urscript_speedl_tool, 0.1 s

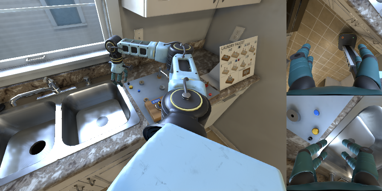R -137 439 526, 0 100 -3, -33 -2 -94, 35, tips 19 -25 131, 19 27 131, -19 27 131, -19 -27 131. L -411 236 -230, 0 100 0, 45 0 89, 112, tips 19 66 131, 19 -66 131, -19 -66 131, -19 66 131. Base. Head -63 47. Camera 566, 0 73 68, 100 0 0

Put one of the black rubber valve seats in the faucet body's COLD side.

speedl(in_tool([-0.056, -0.218, 0.131, -0.01, 0.00, -0.07]), a=5) # right
rq_move(186) # right
set_thumb([0.000, -0.010, 0.002]) # right
set_index([0.000, 0.000, 0.000]) # right
set_middle([0.000, 0.018, 0.000]) # right
set_ring([0.000, -0.016, 0.000]) # right
speedl(in_tool([0.000, 0.003, -0.001, 0.00, 0.00, 0.00]), a=5) # left
rq_move(0) # left
set_thumb([0.000, 0.000, 0.000]) # left
set_index([0.000, 0.000, 0.000]) # left
set_middle([0.000, 0.000, 0.000]) # left
set_ring([0.000, 0.000, 0.000]) # left
set_base([0.000, 0.000, 0.00])
set_head([0.00, 0.00])
